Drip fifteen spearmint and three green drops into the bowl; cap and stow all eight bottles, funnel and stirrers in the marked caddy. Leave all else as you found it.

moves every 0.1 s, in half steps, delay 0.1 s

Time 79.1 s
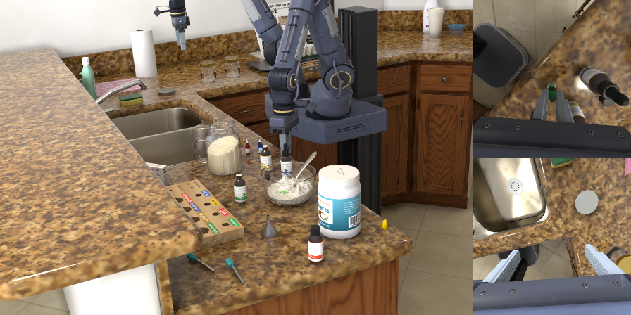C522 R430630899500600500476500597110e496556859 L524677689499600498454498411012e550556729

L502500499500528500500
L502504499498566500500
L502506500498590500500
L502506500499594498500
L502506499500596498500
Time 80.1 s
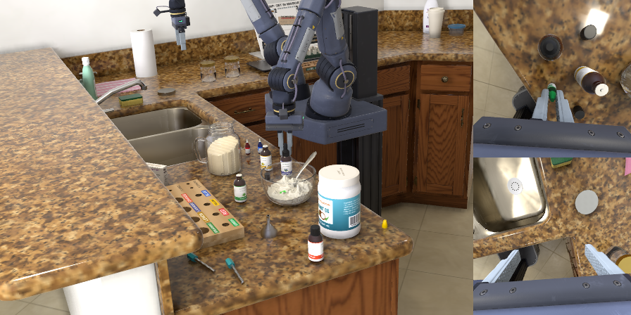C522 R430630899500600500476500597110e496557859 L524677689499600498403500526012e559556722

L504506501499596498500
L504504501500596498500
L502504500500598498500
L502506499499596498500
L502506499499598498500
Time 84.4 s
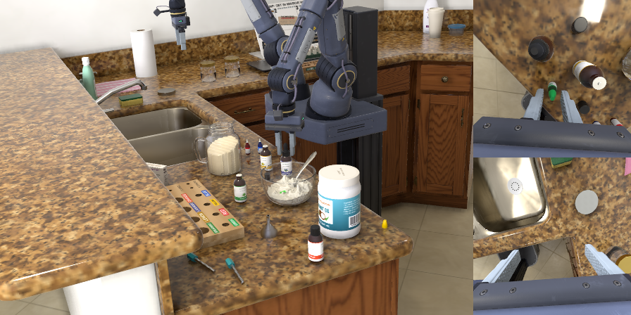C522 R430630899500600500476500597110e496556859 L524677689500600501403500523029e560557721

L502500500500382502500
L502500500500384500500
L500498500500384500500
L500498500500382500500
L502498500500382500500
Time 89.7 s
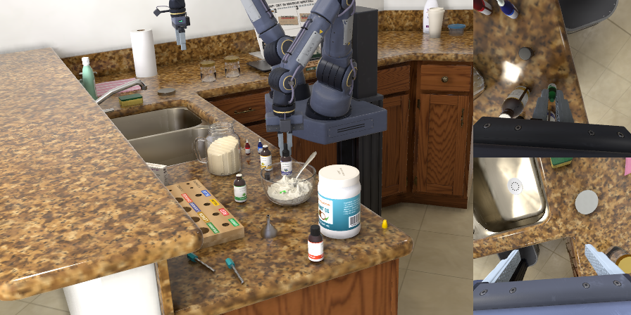C522 R430630899500600500476500597110e496557859 L524678689499600499600501501013e570560712

L504498501
hold
hold
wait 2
L502500500513488499500
L502498500525476500500
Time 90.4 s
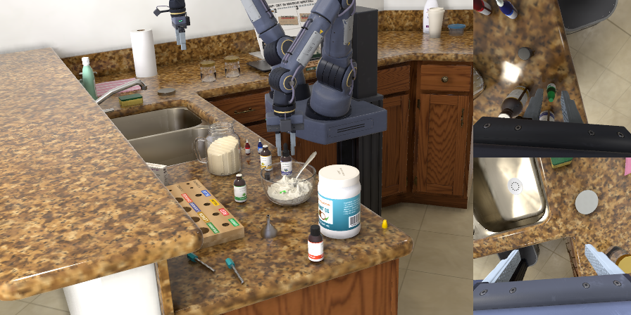C522 R430630899500600500476500597110e496557859 L524677689499600499600501501029e571560713

L500500500528470503500
L500500500526472504500
L502500500518482502500
L502498500
hold
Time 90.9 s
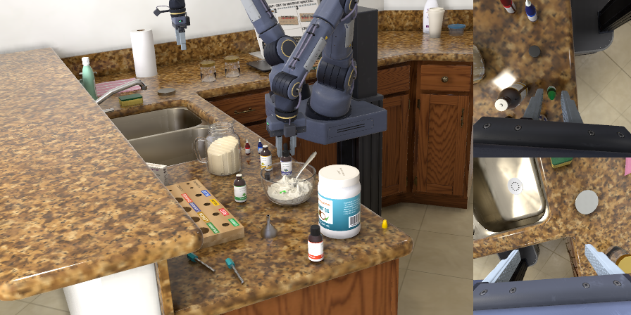C522 R430630899500600500476500597110e496557859 L524678689496598520597499522029e571563708

hold
L502500500500500500470
hold
hold
hold
hold
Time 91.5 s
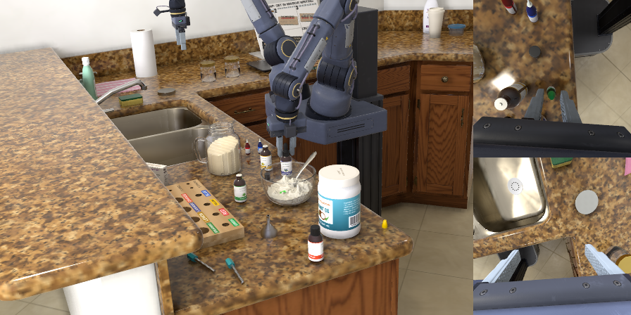C522 R430630899500600500476500597110e496556859 L524678689496598521597499523020e571564708

hold
hold
hold
L500464502
L500428502
L501410502
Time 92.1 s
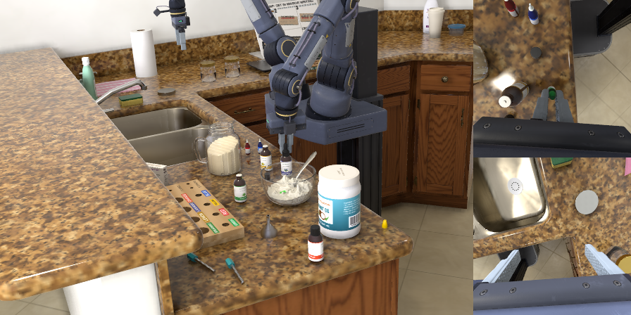C522 R430630899500600500476500597110e496557859 L524673689496598520597499523011e571563709

L504410501
L504414501
L503414503
L503414503
L502422500
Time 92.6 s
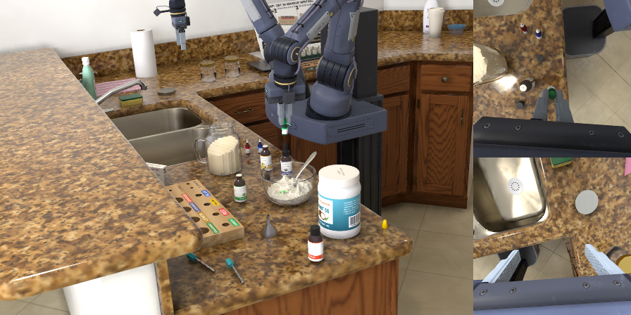C522 R430630899500600500476500597110e496557859 L524650689496598520597499523011e579556721

L502450500
hold
L502498500
hold
hold
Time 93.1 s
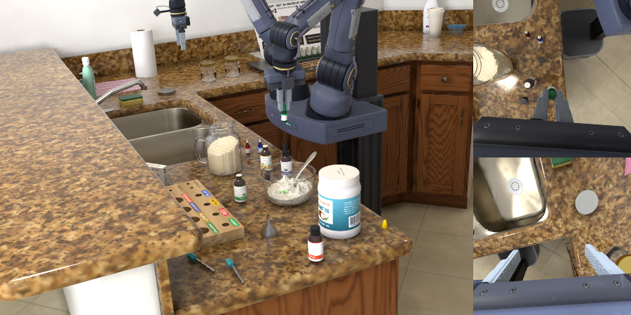C522 R430630899500600500476500597110e496557859 L524641689496598521597499523011e581554725

B500506500
B500516500
B500527500
B500537500
B500548501
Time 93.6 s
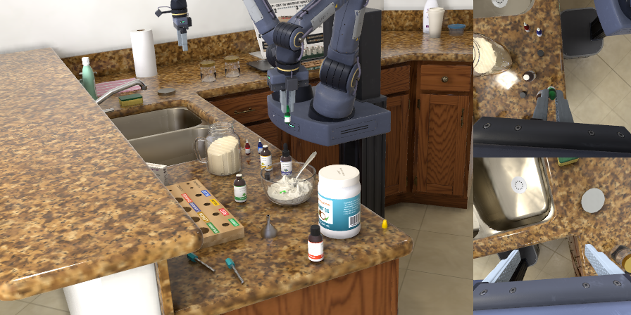C522 R433630892500600500476500597110e498556854 L527641682496598520597499523011e583554719

B501555501
B501560500
B501567500
B500570501
B500570501
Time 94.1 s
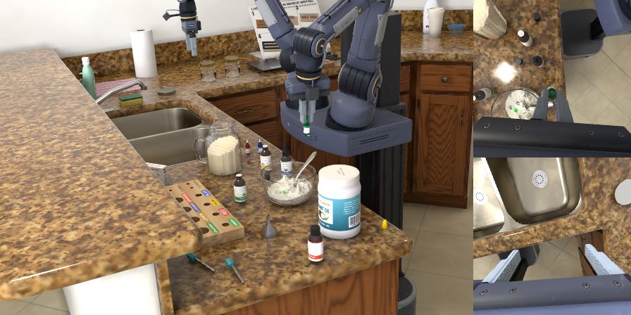C522 R445631864500600500475500597110e509557827 L539641654496598520597499523011e595554692

B500567501
B501564500
B501560500
B500551500
B500542501
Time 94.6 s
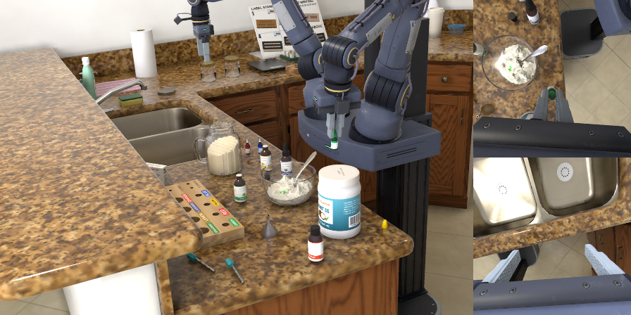C522 R459630832500600501475500597110e523557795 L553641622496598521597499523011e609554661

B500533501
B500523500
B500510500
hold
hold
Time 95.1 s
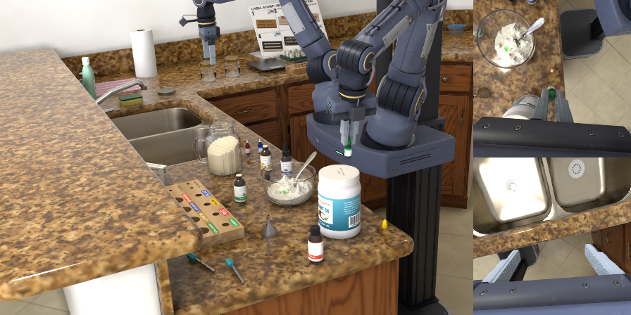C522 R464630820500600501475499597110e529557781 L559641610496598521597499523011e615554647

hold
hold
hold
hold
hold
L460510488500470500500
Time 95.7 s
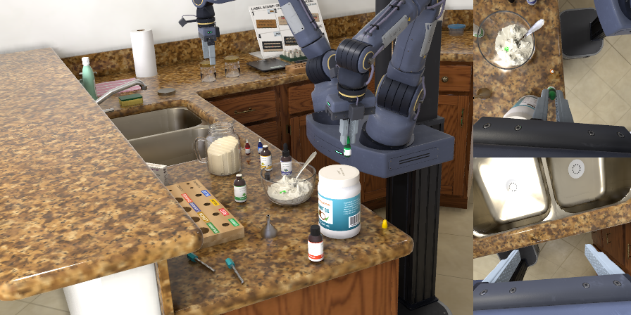C522 R464630821500600500475500597110e529557781 L558641611496598521597499523011e615554647

L418522475500440500500
L396528470500430500500
L395526467500426502500
L397524466500426502500
L397522466498426501500
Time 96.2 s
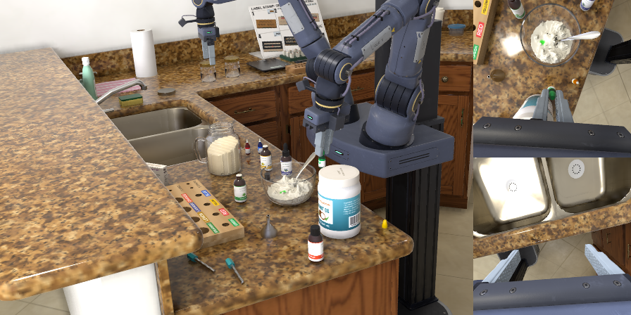C522 R463630821500600500475500597110e529557781 L539646605488598517576499564011e606559637

L397522466498426501500
L398522464500426502500
L398524464500424502500
L401524467498426501500
L403522467498428501500
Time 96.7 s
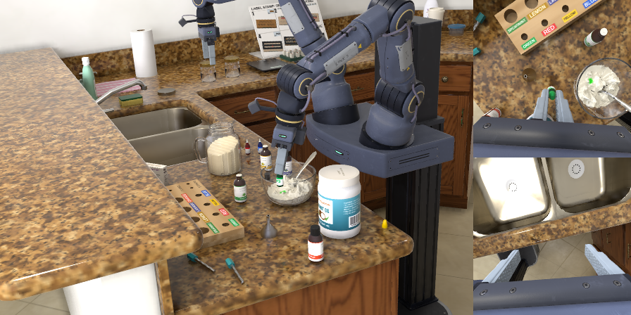C522 R463630821500600500475500597110e529556781 L512653596480598505519499598011e587567630

L404524463498428501500
L406528464498430501500
L413532468500434500500
L432536477500450500500
L454538484498470501500
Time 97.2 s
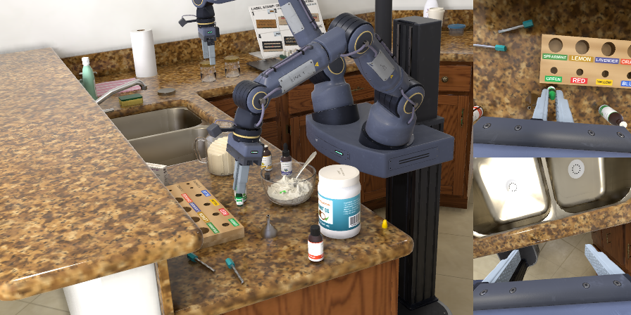C522 R463630821500600500475500597110e529556781 L487660587481598492457500590011e562580631

L477524492
L495508497500496502500
hold
hold
L504504501493500513500
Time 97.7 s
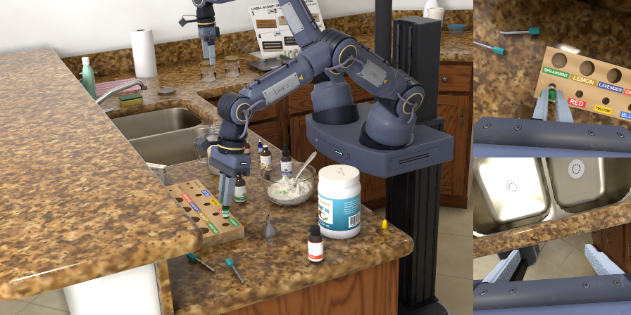C522 R464630821500600500475500597110e530556781 L480666585482598488445500583011e555587631

L505510503484500523500
L509510506480500530500
L507510506482502529500
L505506503489502520500
L502500500496500507500
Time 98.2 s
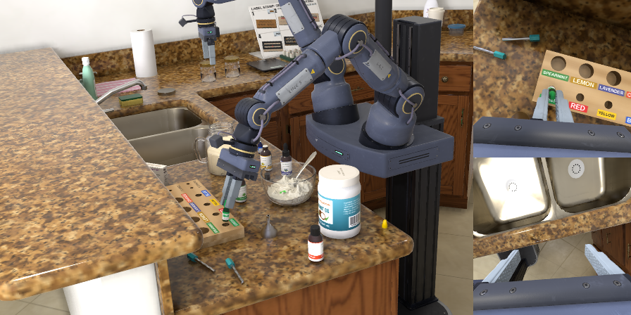C522 R464630821500600500475500597110e529556781 L481668586465591477445500584011e562578633

hold
L502498500
hold
L504502501
L504506501
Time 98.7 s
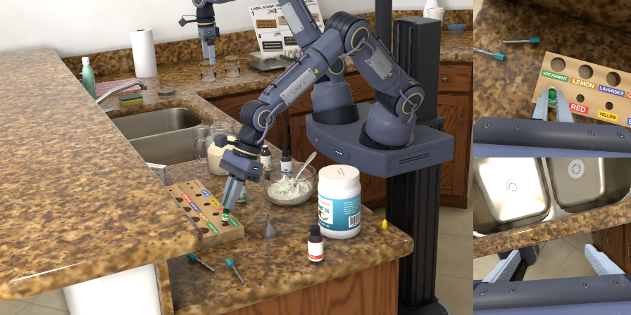C522 R463630821500600500475500597110e529556781 L481669586462589476445499584011e563577634

L504508501
L504508501
L505506503
L505504503
L507502504
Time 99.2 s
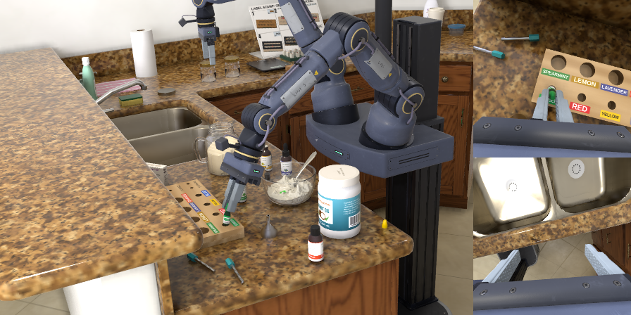C522 R463630821500600500475500597110e529556781 L481671586462589476445499584011e563578633

L507502504
L505502503504500493500
L500502500510500486500
L498502500513500483500
L496504499512500485500
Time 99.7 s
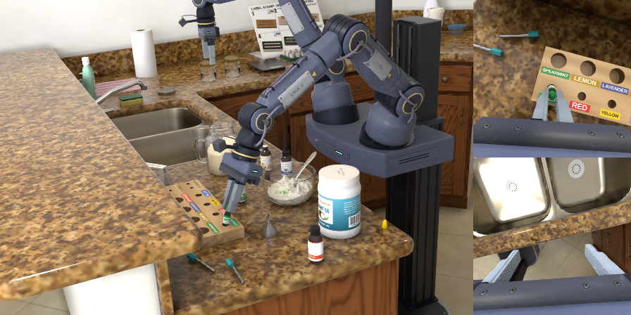C522 R464630821500600500475500597110e529556781 L481671586467592479445499584011e562579633

L496502499510500486500
L497502497510500486500
L497502497510500486500
L497506497507500489500
L498508500504500493500
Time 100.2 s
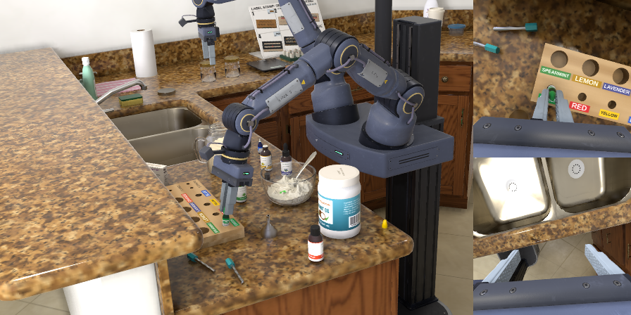C522 R463630821500600500475500597110e529556781 L480672586480597488445499584011e556587631

L500506500
L502506499
hold
hold
hold
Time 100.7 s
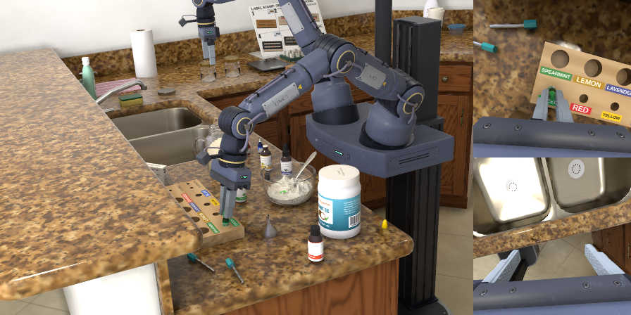C522 R463630821500600500475500597110e529556781 L480674585482598489445499584011e554590630

hold
L502498500500500500518
hold
hold
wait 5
L513454522502498499516
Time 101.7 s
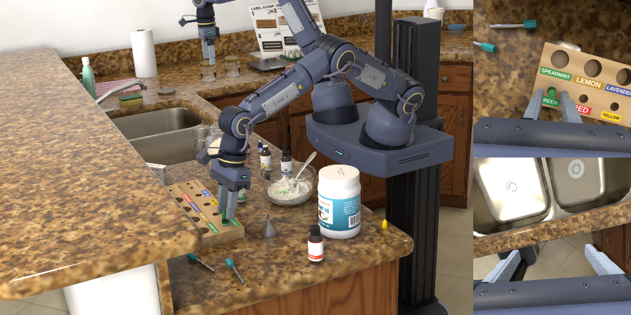C522 R463630821500600500475500597110e529556781 L480674585482598489445499584029e554590630

L525414548502496499500
L531408580500494498500
L534442601503492495500
L532466617504490493500
L532484619504490493500
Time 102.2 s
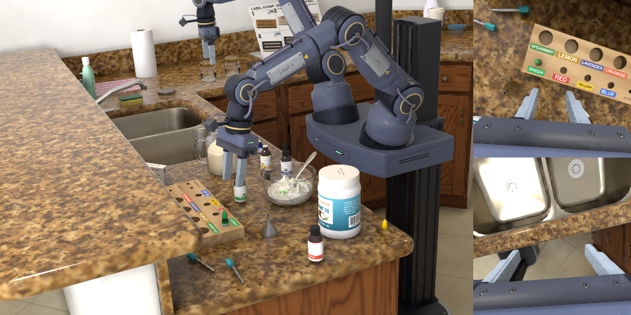C522 R464630821500600500475500597110e529556781 L486658603485598490441499581045e561575639

L531496621503490495500
L530500625505490495500
L532500626505490495500
L534498626505490495500
L537496625503490495500
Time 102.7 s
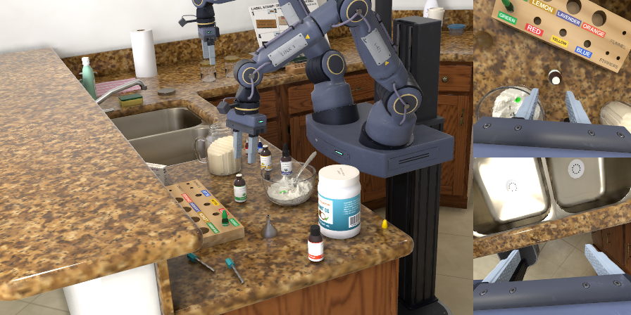C522 R463630821500600500475500597110e529556781 L494657636490599492434499575045e567563652

L535496624505490495500
L532498619505490495500
L530502619505490495500
L534504620505492495500
L535506622505492495500
